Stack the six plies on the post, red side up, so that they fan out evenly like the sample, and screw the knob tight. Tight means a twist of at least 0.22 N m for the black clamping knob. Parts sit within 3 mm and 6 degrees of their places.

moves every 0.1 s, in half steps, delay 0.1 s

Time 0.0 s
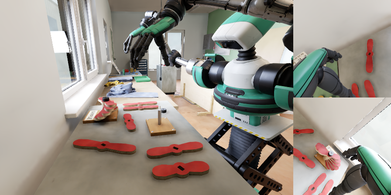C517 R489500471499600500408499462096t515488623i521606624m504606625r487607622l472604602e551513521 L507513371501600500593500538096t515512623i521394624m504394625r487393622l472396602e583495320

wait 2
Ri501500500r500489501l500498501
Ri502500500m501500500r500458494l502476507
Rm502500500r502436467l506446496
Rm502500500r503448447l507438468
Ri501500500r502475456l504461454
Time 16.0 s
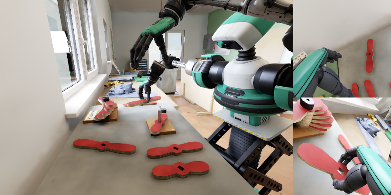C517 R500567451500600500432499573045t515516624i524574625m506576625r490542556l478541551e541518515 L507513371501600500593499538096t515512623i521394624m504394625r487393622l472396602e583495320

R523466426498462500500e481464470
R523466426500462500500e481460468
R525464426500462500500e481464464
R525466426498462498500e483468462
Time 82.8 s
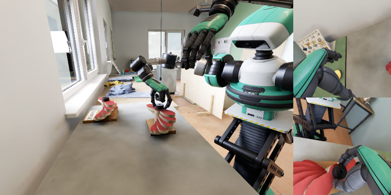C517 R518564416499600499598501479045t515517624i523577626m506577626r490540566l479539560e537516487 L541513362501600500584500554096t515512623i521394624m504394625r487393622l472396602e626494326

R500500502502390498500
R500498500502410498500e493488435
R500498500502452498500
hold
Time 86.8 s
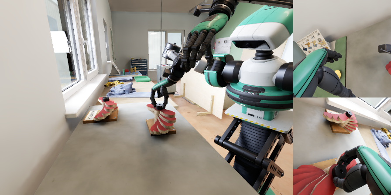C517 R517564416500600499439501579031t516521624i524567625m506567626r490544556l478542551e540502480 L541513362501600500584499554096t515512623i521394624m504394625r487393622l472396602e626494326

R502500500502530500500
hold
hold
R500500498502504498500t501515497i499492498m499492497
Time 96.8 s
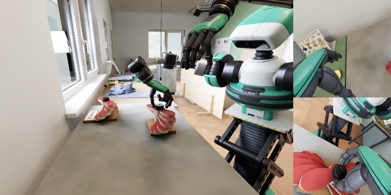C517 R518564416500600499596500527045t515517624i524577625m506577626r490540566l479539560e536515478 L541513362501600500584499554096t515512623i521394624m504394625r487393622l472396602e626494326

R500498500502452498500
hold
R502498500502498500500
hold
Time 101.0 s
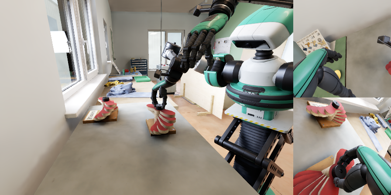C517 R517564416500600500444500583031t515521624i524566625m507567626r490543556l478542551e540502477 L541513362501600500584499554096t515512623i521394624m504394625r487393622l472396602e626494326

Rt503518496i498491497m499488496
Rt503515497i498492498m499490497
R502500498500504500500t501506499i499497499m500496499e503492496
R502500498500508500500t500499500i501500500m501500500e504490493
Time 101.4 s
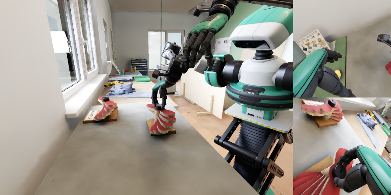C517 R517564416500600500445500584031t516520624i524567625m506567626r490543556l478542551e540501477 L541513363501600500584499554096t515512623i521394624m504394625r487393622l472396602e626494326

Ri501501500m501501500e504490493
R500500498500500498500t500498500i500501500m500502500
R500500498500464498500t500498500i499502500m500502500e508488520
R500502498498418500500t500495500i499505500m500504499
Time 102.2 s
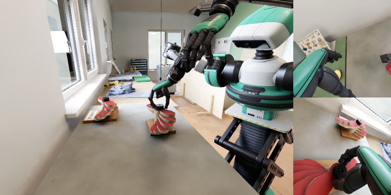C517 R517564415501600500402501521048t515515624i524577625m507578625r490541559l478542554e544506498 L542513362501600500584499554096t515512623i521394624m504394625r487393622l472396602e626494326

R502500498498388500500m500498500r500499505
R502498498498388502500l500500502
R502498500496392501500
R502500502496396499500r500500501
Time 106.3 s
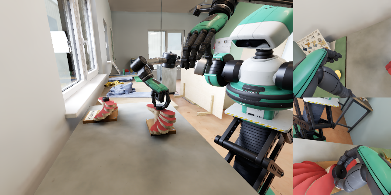C517 R518565415500600501571501430030t514521624i524565625m505567625r490541558l478541552e542517499 L542513362501600500584499554096t515512623i521394624m504394625r487393622l472396602e626494326

R500500498498608502500r500501499
R500500500500606502500
R500500500500604500500
R500500498500602500500m500487495r499501499
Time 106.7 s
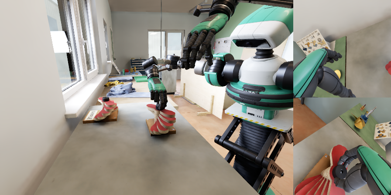C517 R518565415500600501509501400030t514522624i524566625m505567625r490542557l478542551e551521514 L542513362501600500584499554096t515512623i521394624m504394625r487393622l472396602e626494326

R500502500500600502500
R500502500502598502500
R500502500502598500500
R498502502502602500500t505525493r500501500e480470467
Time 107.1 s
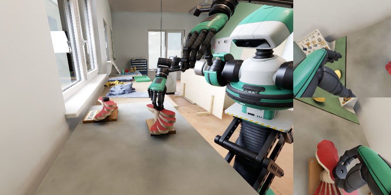C517 R517565415500600500440500420030t513522624i524566625m505568625r490542556l478542551e553521516 L541513362501600500584499554096t515512623i521394624m504394625r487393622l472396602e626494326

R500500502504608501500
R500500502504610501500
R500500502504610501500e458444408
R501500504504610501500t507525493m500486495e464440397
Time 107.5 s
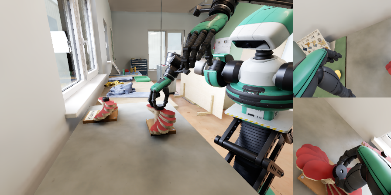C517 R517565415501600499400501497030t512522624i525566625m506568625r490543556l478542551e545511502 L541513362501600500584499554096t515512623i521394624m504394625r487393622l472396602e626494326

R501500504506610501500e471446392
R501500504506600501500
R501500504504584501500t509525493e485482423
R501500504502568498500
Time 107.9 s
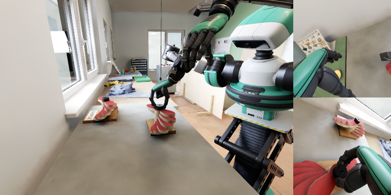C517 R516565415500600499419500558030t510522624i525565625m506568625r490543556l478542551e540504483 L541513362501600500584499554096t515512623i521394624m504394625r487393622l472396602e626495326

R503498505502558498500t512525493m499485494e497484453
R504498503502540500500
R504498503502518500500t513526493
hold
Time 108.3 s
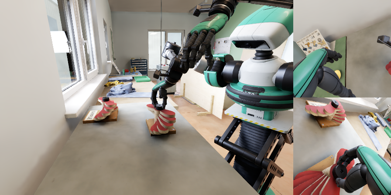C517 R517565415500600500443500582029t510522623i526565625m506568625r490543556l478542551e540502477 L541513362501600500584499554096t515512623i521394624m504394625r487393622l472396602e626494326

Rt514525492i496488496
Rt513523494i497489497m500486495
Rt506511498i498495499m500494498
R502494502t499500500i501500500m499500500
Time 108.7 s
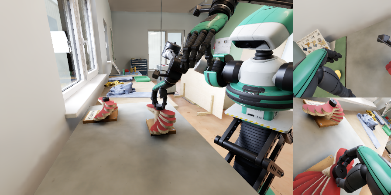C517 R517565415500600500443500582030t510522624i526566625m506568625r490543556l478542551e540502477 L541513362501600500584499554096t515512623i521394624m504394625r487393622l472396602e626494326

Rt500499500i500501500m499501500
Rt500499500i500501500m500502500
Rt500499500i499502500m500503500
Rt500497500i500503500m500504500
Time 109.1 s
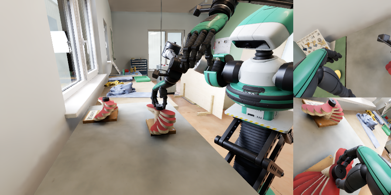C517 R517564416500600500444500583034t510520624i526568625m506570625r490543556l478542551e540502477 L541513362501600500584499554096t515512623i521394624m504394625r487393622l472396602e626494326

Rt503491500i499512500m500509500r500498503l501498502
Rt504492500i499511500m501508500r500497504l500499503
Rt504501500i498505500m501503500r500498506l501498506
R500484500500498500500t503500501i499503500m500502500r500499505e506486499
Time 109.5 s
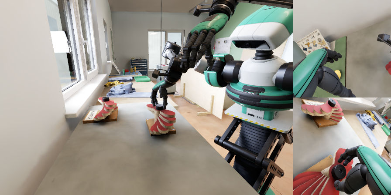C517 R517564416500600500444500583051t513512624i525578625m506579625r490540559l478540554e540502477 L541513362501600500584499554096t515512623i521394624m504394625r487393622l472396602e626495326

R500460500500496500500t502495501i499507500m500507500r500499503l500500503e516468503
R502444500500486500500t501488500i499513500m500513500r500500502l500500502e520464512
R502438500500472500500t500486500i499514500m500514500r500500502l500500502e518474524
R497438505500466500500i500509500e515484536
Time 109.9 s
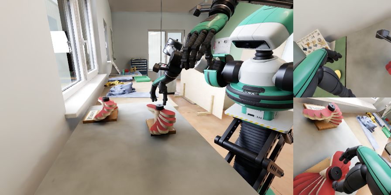C517 R517554416500600500435500576071t515504625i524590626m506590626r490540564l478540558e543495480 L542513362501600500584499554096t515512623i521394624m504394625r487393622l472396602e626494326

R491440513500464500500t500495500r500500502e516490542
R488444518500462500500
R485448523500462500500
R485456525500468500500
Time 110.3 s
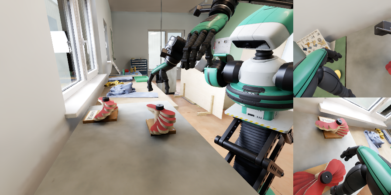C517 R514541419500600500417500555080t515499624i524594626m506594625r490540566l478539559e547495490 L541513362501600500584499554096t515512623i521394624m504394625r487393622l472396602e626495326

R485466523500474500500
R489480516500484500500
R496492507500494500500
R500498500
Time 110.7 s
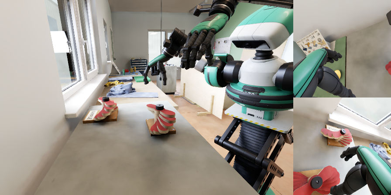C517 R512537423500600500410500544080t515499624i524594626m506594625r490540566l478539559e548496496 L542513363501600500584499554096t515512623i521394624m504394625r487393622l472396602e626495326

R500500498500500500500
hold
hold
hold
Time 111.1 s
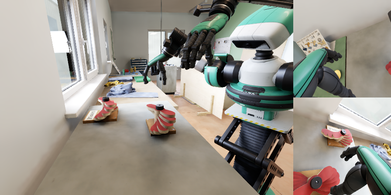C517 R512537423500600500410500544080t515499624i524594626m506594625r490540566l478539559e548496496 L541513362501600500584499554096t515512623i521394624m504394625r487393622l472396602e626495326

hold
hold
hold
hold
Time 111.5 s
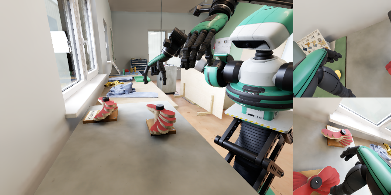C517 R512537423500600500410500544080t515499624i524594626m506594625r490540566l478539559e548496496 L541513362501600500584499554096t515512623i521394624m504394625r487393622l472396602e626495326

hold
hold
hold
hold
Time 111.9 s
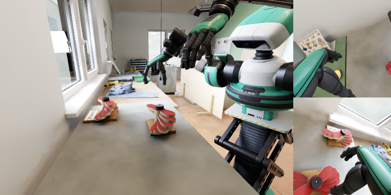C517 R512537423500600500410500544080t515499624i524594626m506594625r490540566l478539559e548496496 L541513362501600500584499554096t515512623i521394624m504394625r487393622l472396602e626495326

done
